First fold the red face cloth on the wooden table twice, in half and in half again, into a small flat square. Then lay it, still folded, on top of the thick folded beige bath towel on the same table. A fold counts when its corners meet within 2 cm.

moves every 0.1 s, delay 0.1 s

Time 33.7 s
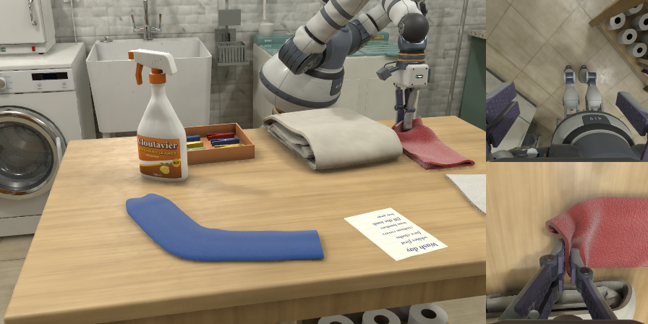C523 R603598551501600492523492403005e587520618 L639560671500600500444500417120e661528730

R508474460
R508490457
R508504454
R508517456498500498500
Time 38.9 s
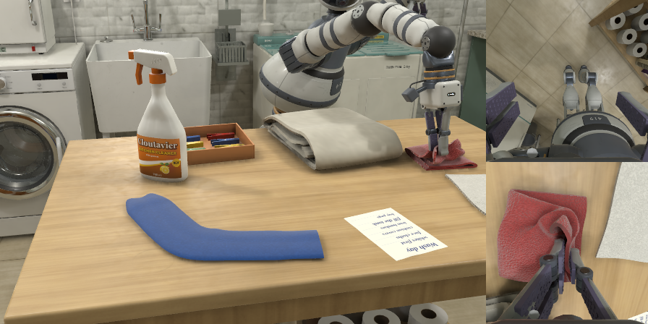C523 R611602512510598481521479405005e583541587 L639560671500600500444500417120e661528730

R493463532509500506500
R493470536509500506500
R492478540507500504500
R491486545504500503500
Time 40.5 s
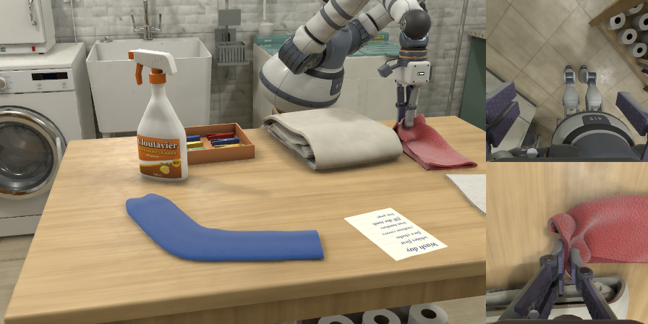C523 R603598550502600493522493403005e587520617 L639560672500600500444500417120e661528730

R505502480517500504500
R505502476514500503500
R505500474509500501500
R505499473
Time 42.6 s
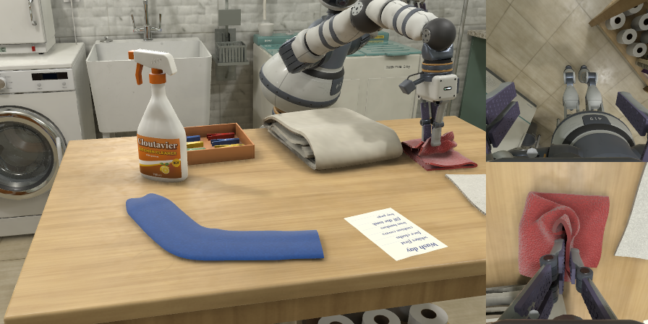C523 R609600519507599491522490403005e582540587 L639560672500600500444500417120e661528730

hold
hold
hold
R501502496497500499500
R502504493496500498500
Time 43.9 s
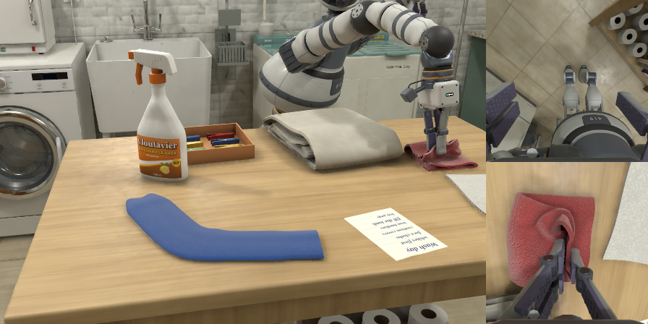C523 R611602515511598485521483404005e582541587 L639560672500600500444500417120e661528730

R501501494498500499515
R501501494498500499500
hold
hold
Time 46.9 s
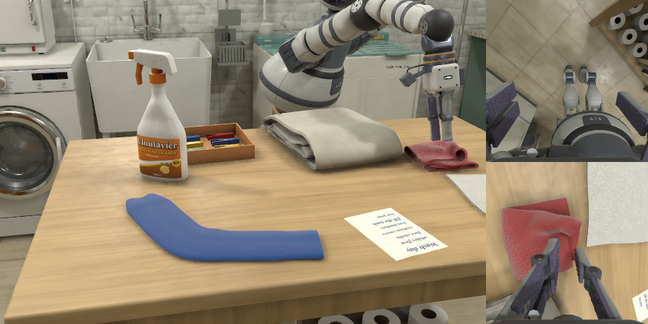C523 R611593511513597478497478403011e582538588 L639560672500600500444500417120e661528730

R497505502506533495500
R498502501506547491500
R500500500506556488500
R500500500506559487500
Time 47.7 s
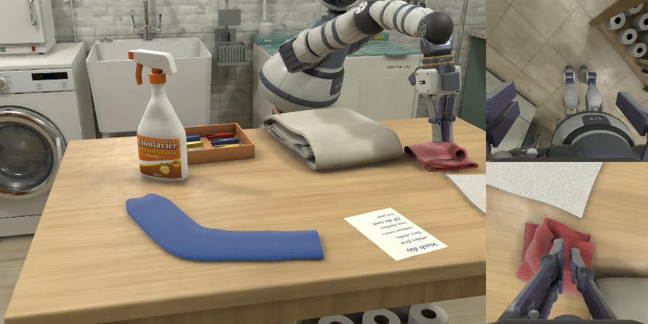C523 R610595512511597479407503463007e584541589 L639560672500600500444500417120e661528730

R510516501
R513510503500500499500
R516505505
R516504505499499499500
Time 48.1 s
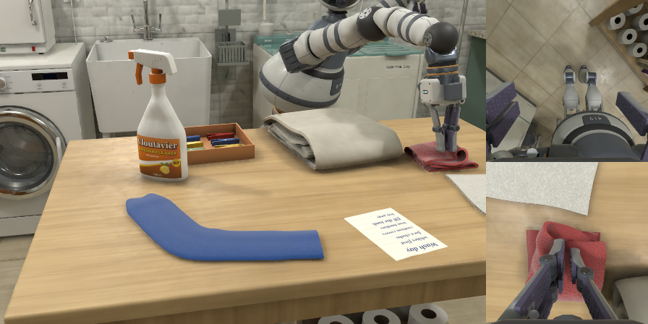C523 R613600512511597480403506478007e587545588 L639560671500600500444500417120e661528730

R514504505499499499500
R512505505
R511504506500500499500
R512503507
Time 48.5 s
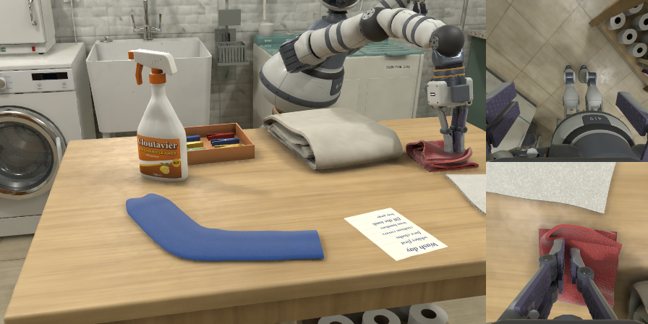C523 R619602514512597479403507477007e589545590 L639560672500600500444500417120e661528730

R509499506
R506493505500500499524
R504481508
R504472511
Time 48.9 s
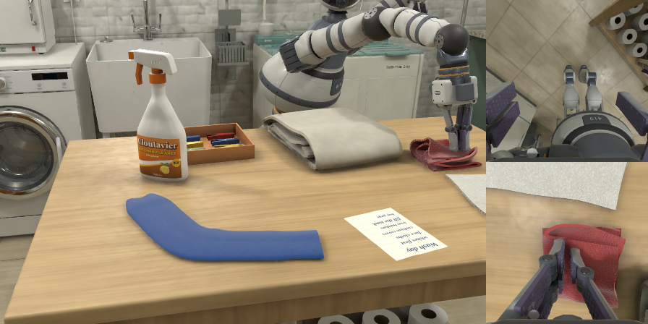C523 R622601517513597479403508477007e590545591 L639560671500600500444500417120e661528730

R503477509
R502489504501500500500
hold
hold
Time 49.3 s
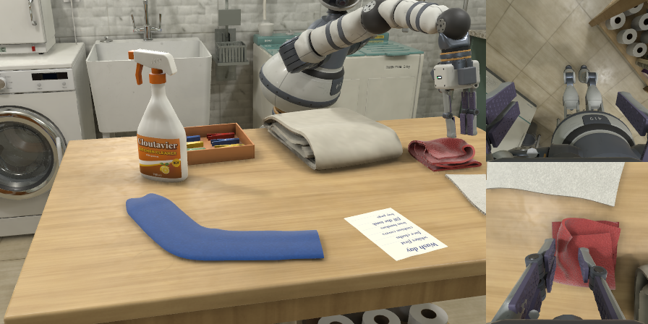C523 R623593519514597480403509477031e590541594 L639560672500600500444500417120e661528730

hold
hold
hold
R493501506505500506515
R486503512508500510517
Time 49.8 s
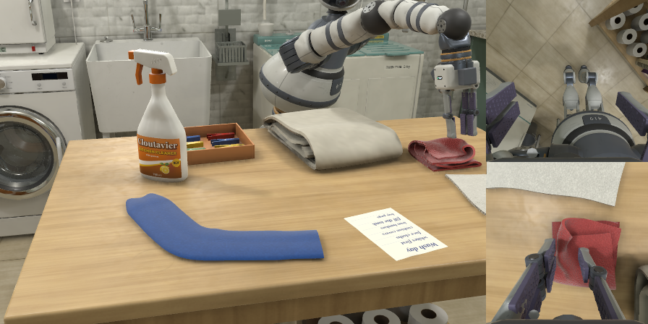C523 R623594519514597480403509477031e590541593 L639560672500600500444500417120e661528730

R482508514508501510500
R484512514505501506500
R489514514
R494512512
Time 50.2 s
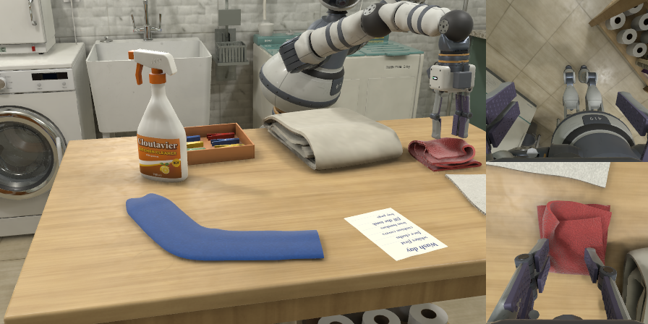C523 R618596523504599488402501478048e590543593 L639560671500600500444500417120e661528730

R498512509
R499512506
R499513503e506504505
R499511501
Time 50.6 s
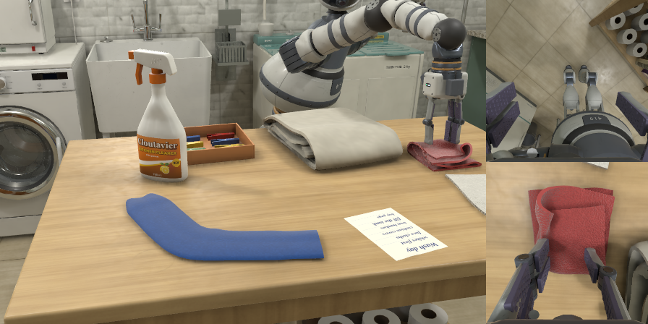C523 R616601528503599489402500478048e593540598 L639560672500600500444500417120e661528730

R500507500
hold
hold
hold
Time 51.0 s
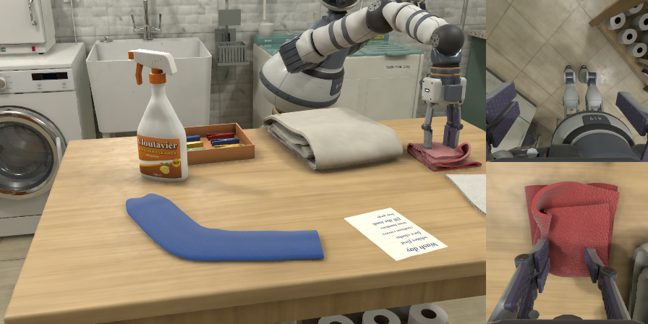C523 R616604528503599489402500478048e594541598 L639560672500600500444500417120e661528730

R498502512
R496502526
R495501540502499501500
R494501545504499501500
R495501542504500501500
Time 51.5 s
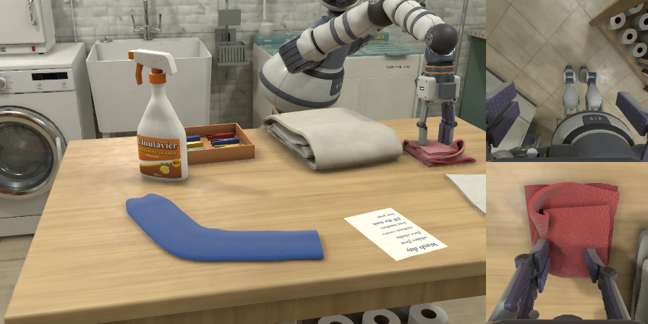C523 R615604534503599489402500478048e597536607 L639560671500600500444500417120e661528730

R496500536
R498496523502500501500
R498490509502500502496e501498507
R497479496e497498496
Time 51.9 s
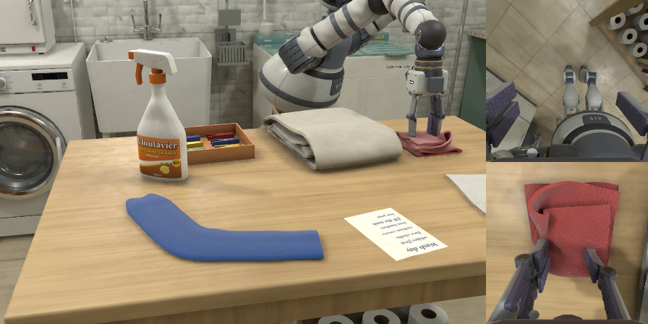C523 R613603550503600492403501478048e598531619 L639560672500600500444500417120e661528730

R495470487501500501492e493496489
R492468478
R489474474
R492486479
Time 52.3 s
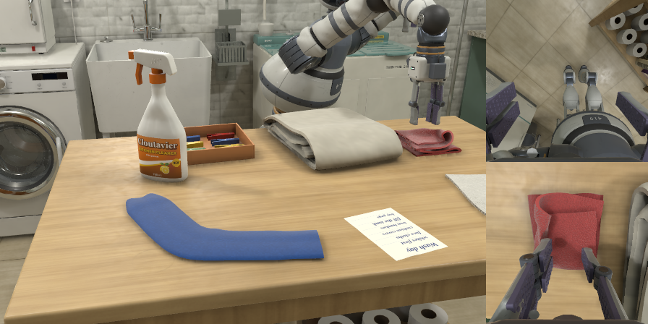C523 R612595547501600493403500478040e596529615 L639560672500600500444500417120e661528730

R496495490
hold
hold
hold
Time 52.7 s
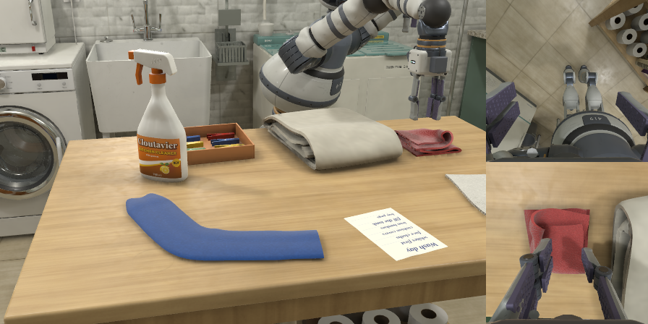C523 R609590541501600493403500478040e593529610 L639560672500600500444500417120e661528730

R502502496502493500500
R503504493504487501500
R504506491505482501500
R503506491505482501500
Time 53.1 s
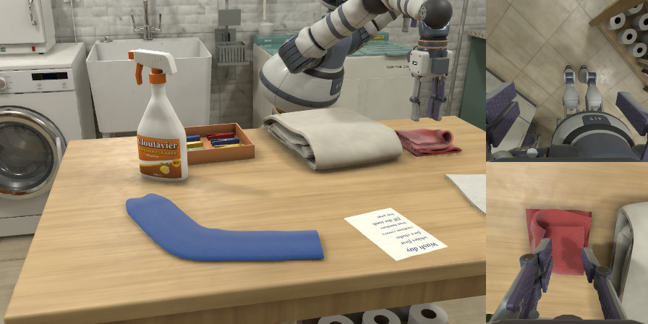C523 R610591540501600496405500470040e592530607 L639560672500600500444500417120e661528730

R504506491505481501500
R503505491505479501500
R503504494503466500500
R501502497501452499500
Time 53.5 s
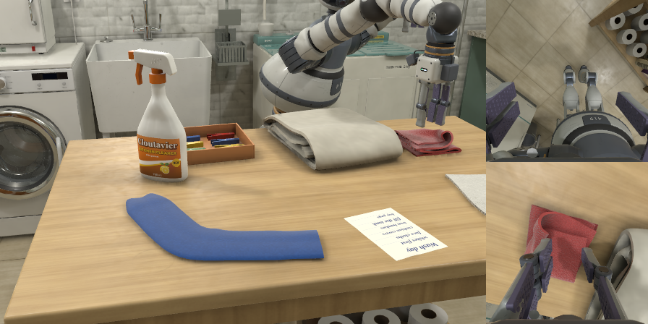C523 R612593536499600503415501447040e590535598 L639560672500600500444500417120e661528730

R500501500501443498500e495498497
R500500500501440497500
R500500500501439497500
R500501500500443497500
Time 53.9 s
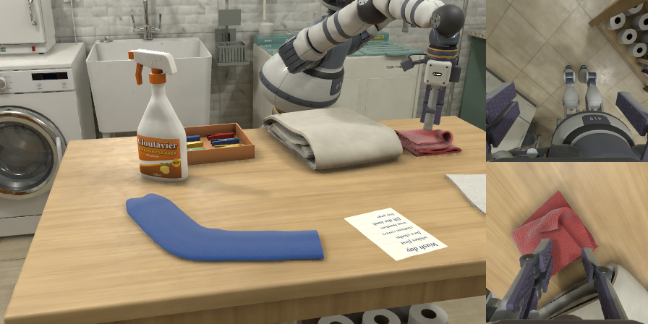C523 R612594536499600504469504405040e587535596 L639560672500600500444500417120e661528730

R500509501500462498500
R500518500500483499500
R500524500
R500524500
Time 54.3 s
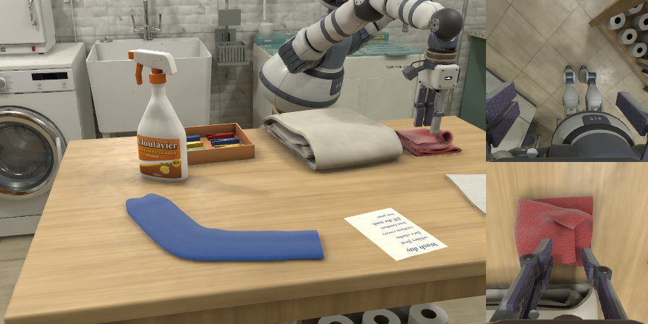C523 R612595536499600504521504402040e585533595 L639560672500600500444500417120e661528730

R500519500
R500513500
R500506500
R500503500500500500497
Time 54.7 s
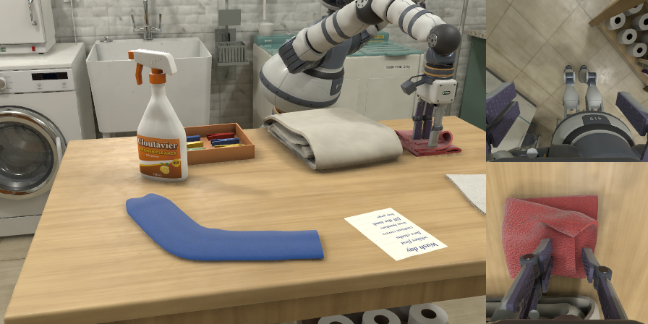C523 R612604536499600504522504403040e586535595 L639560672500600500444500417120e661528730

R500501500500500500508
hold
hold
hold
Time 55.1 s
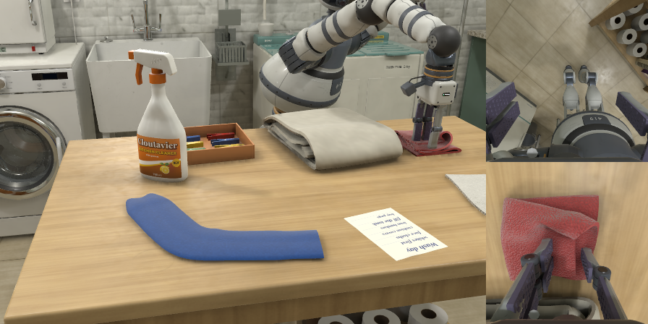C523 R612605536499600504522504403037e586535595 L639560672500600500444500417120e661528730

hold
hold
hold
R499501503500500500490e504499505
R499501506500500500490
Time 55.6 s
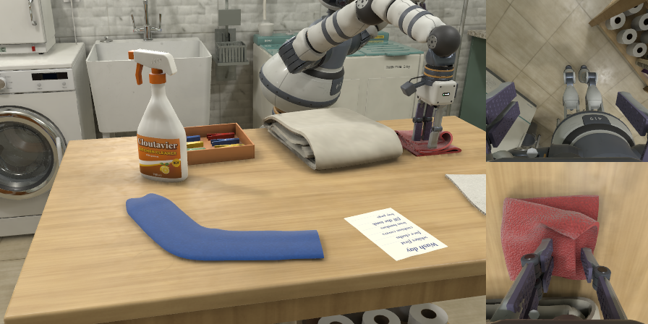C523 R612605536499600504522504403038e586535595 L639560672500600500444500417120e661528730

R498501508500500500490
R498502508
R498502507500500500490
R499502506500500500490
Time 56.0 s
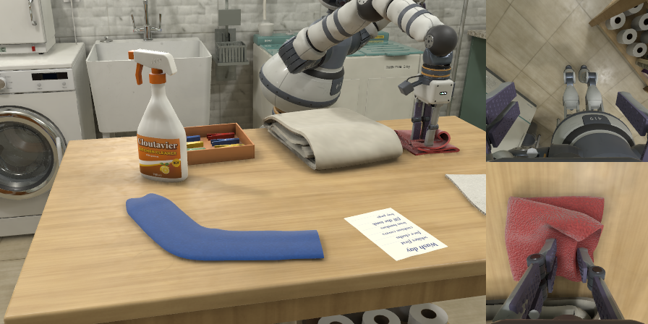C523 R611605538500600504522504403025e587533597 L639560672500600500444500417120e661528730

R499502505500500500490
R499502503500500501491
R500502502500500501493
R500502501500500500495
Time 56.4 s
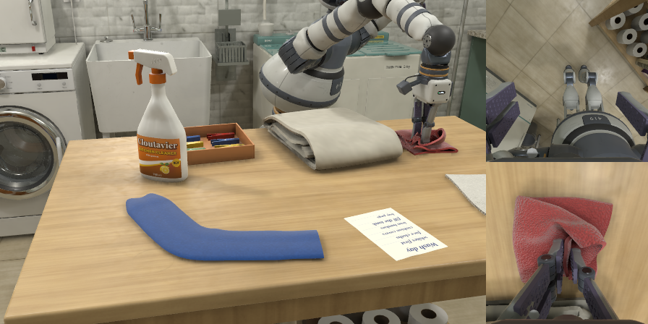C523 R611605540499600504522504403007e588532599 L639560672500600500444500417120e661528730

hold
hold
R500501499501501500511
R500501498501501500521
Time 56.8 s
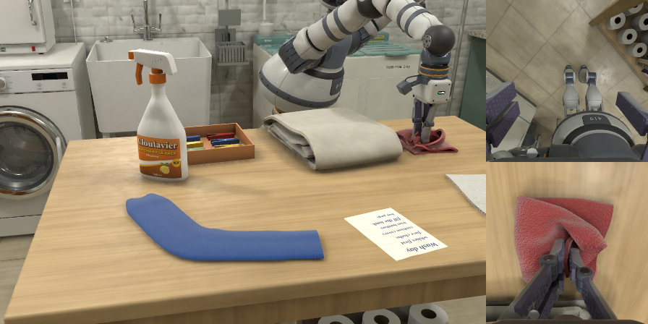C523 R611605540499600503523503403005e588532600 L639560672500600500444500417120e661528730

R501500496
R501500494500500500527
R501500493
R501501494
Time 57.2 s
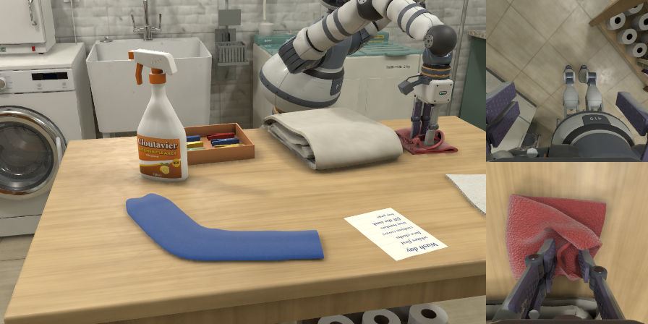C523 R611605539499600504522504403031e587533598 L639560672500600500444500417120e661528730

R501501495
R501501496
hold
hold
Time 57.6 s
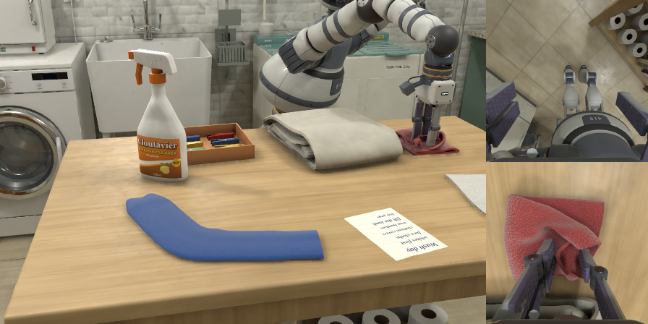C523 R611605537499600504522504403032e587534596 L639560672500600500444500417120e661528730

hold
R501500499
R503499499
R506499499
R508499499
R509499499
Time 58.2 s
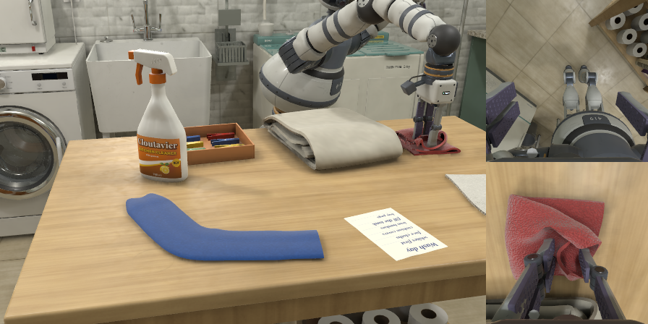C523 R612604537499600504522504403032e587535596 L639560672500600500444500417120e661528730

R507498499
R504495500
R501492500
R500493500
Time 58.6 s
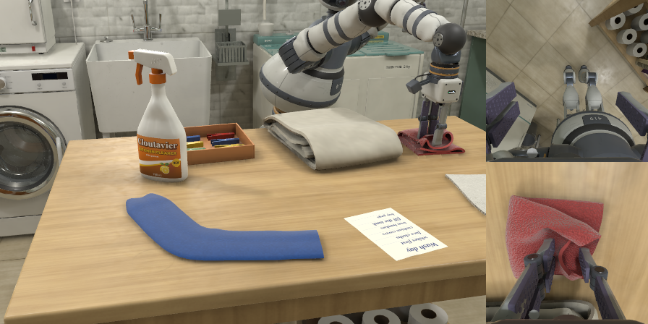C523 R615603537499600504522504403032e588536595 L639560671500600500444500417120e661528730

R499496500
hold
hold
hold
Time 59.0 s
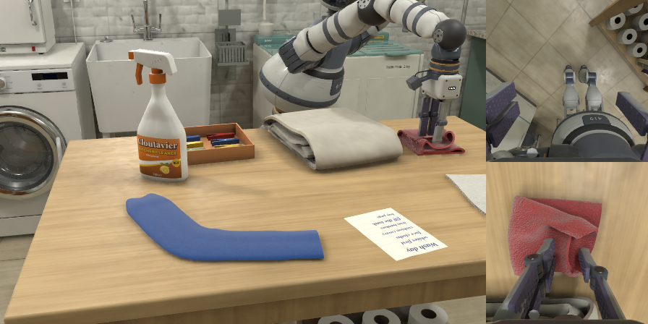C523 R615601537499600504522504403032e587536595 L639560672500600500444500417120e661528730

R500500502493500499500
R499501504486500497500
R498504506484500496500
R497507505488500497489
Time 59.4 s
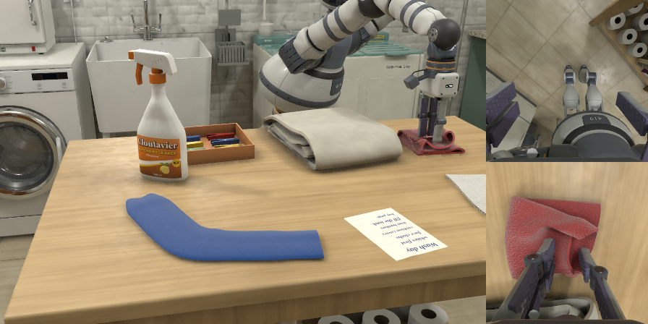C523 R615602538502600493522493403032e588531601 L639560672500600500444500417120e661528730

R497508505493500499500
R498505506497500500478
R498503507
R498503507501500501468
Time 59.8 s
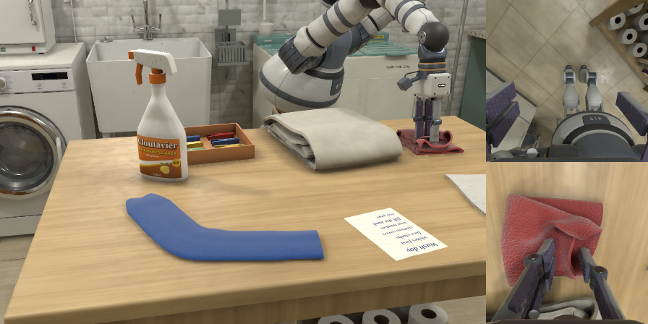C523 R614604540504599484522484404031e589526609 L639560672500600500444500417120e661528730

R499503505
R499503504
R499502503500500500500
hold
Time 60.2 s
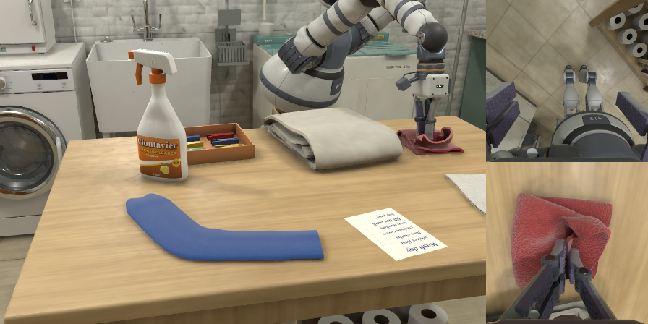C523 R613604541503599485522485404003e590526610 L639560671500600500444500417120e661528730

R500498500
R500494499
R499491497
R498490495
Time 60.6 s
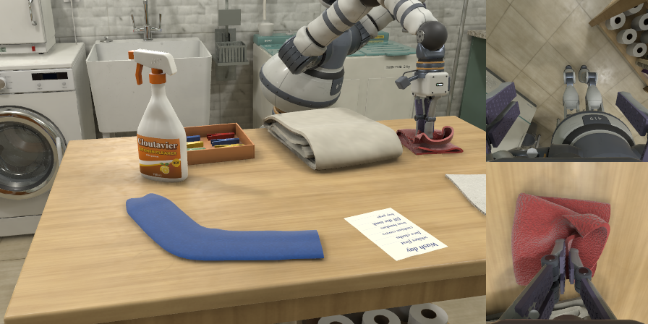C523 R613603542503599485522484404003e589525611 L639560672500600500444500417120e661528730

R499493496
hold
hold
hold
R497500494500504500500
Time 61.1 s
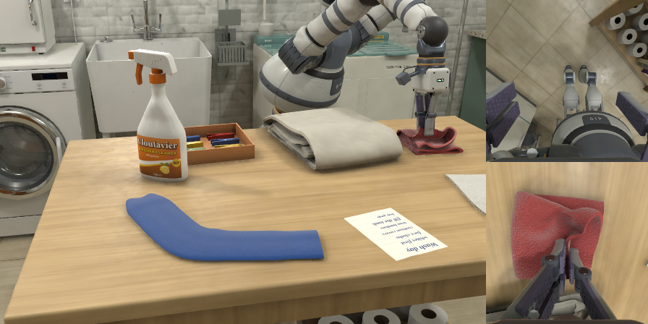C523 R613601540503599485522484404003e588525610 L639560672500600500444500417120e661528730

R495500488500507500500
R493501484500510500500
R493502485499510500500
R495501490499508500500e503506495
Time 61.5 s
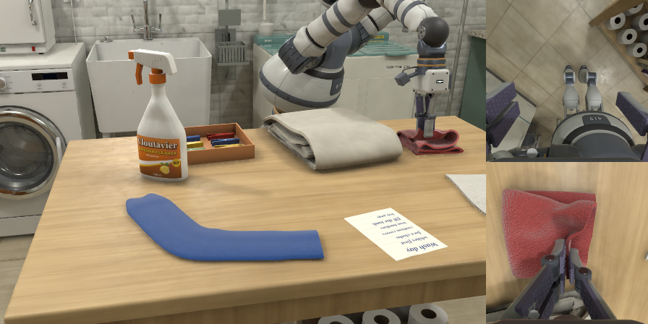C523 R611601537502599485515485402003e588526607 L639560671500600500444500417120e661528730

Re503503499
hold
hold
hold
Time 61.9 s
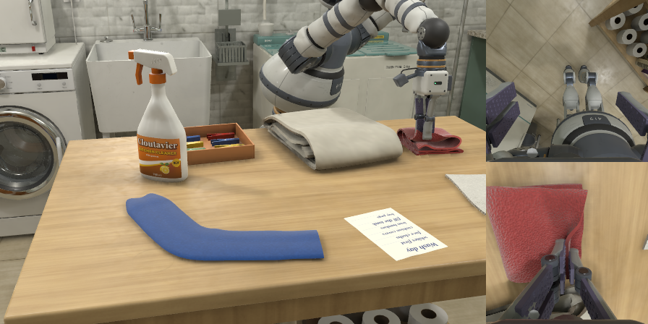C523 R610601534501599484508484402003e589528606 L639560672500600500444500417120e661527730

R498502497
R496503494500500499517
R497503494
R499501496500500500519
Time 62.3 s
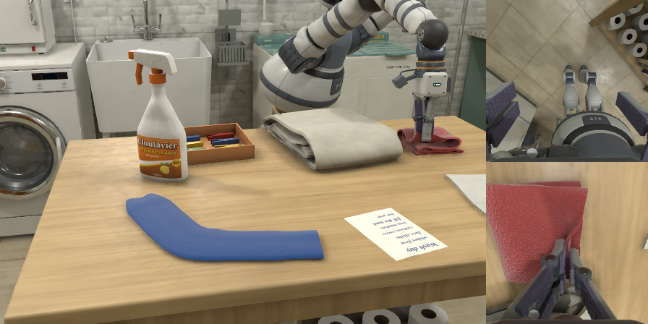C523 R609602533501599484508484402003e589528605 L639560672500600500444500417120e661528730

R500499497
R500498496
R500497496
R500493497500500500504
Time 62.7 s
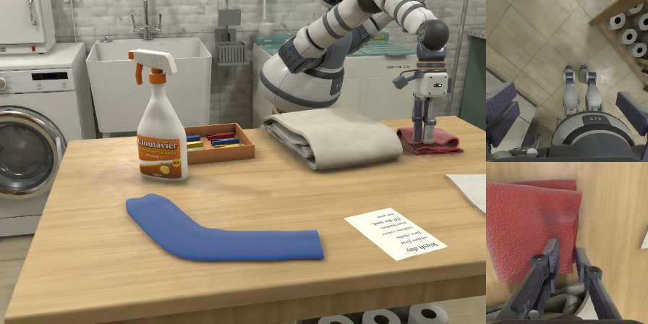C523 R609602532501599484508484402022e588529603 L639560672500600500444500417120e661528730

R500478498
R501465498
R500471499
R500487499
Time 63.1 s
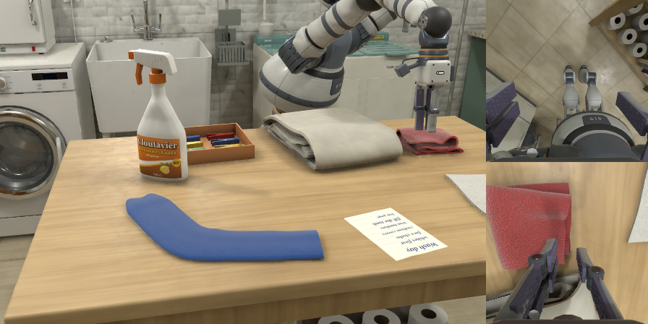C523 R609593531501599484508484402026e587527603 L639560672500600500444500417120e661528730

hold
hold
hold
R511502509501507502509
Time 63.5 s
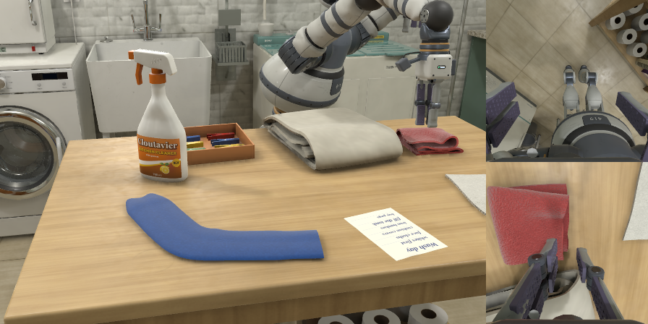C523 R609591531501599484508484402026e586527603 L639560672500600500444500417120e661528730

R523505516502514505517
R531507522502518507500
R531508522502518507525
R530507522502518506500
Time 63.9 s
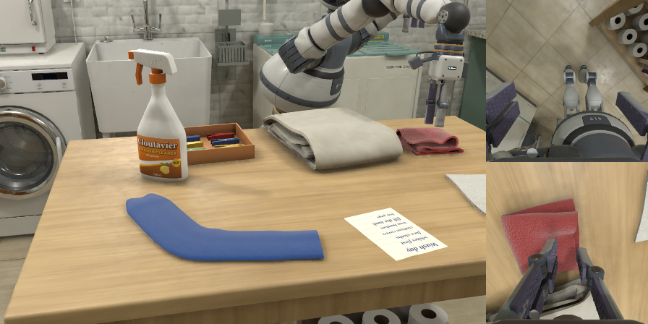C523 R617593537492599487492486401029e592531605 L639560672500600500444500417120e661528730

R529507520502521505500
R520505513499534502500
R509503506495548498500e507516497
R501501501491557495500e506508503
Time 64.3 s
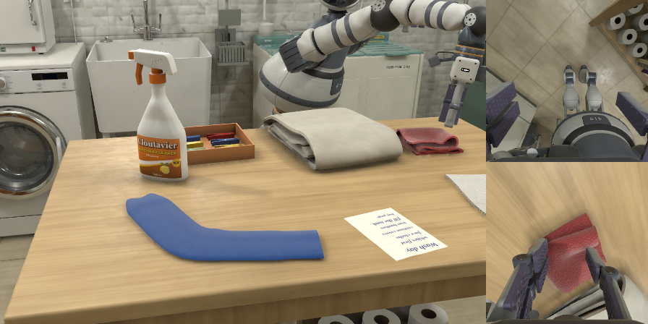C523 R627595543483598491458485411051e598541604 L639560671500600500444500417120e661528730

R499500500490559494500
R500500500490559494500
R500500500491556495500
R500500500494538497500
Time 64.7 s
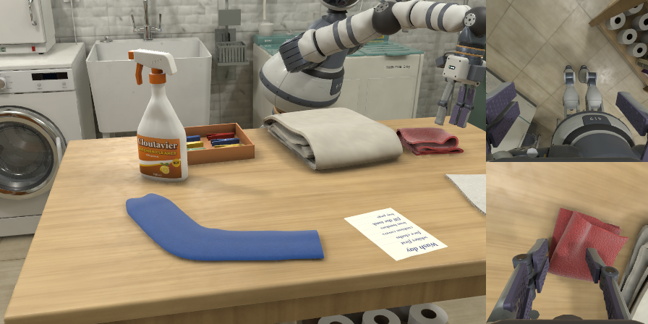C523 R627595543484598492407482468051e600543605 L639560672500600500444500417120e661528730

hold
hold
hold
R499514500503500502500
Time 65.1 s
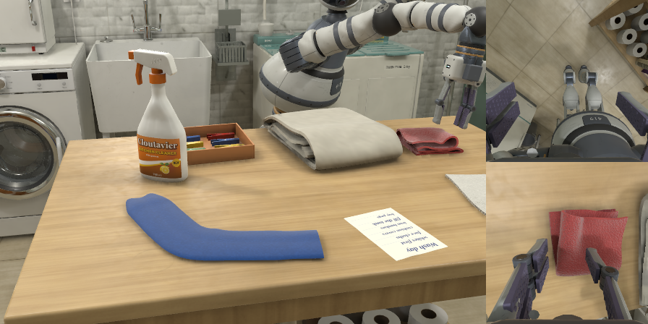C523 R627595543483598492402483492051e600544605 L639560672500600500444500417120e661528730

R498527501506500504500
R499532500506500504500
R499525499
R500516500
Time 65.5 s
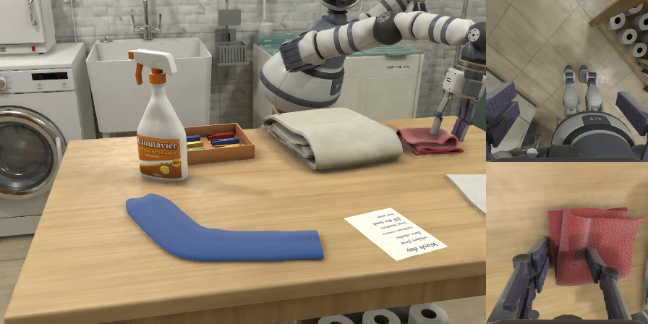C523 R626604543479598498403479490051e600549601 L639560671500600500444500417120e661528730

R499510501500500500483
R496504500
R492501499500500500466
R489501499
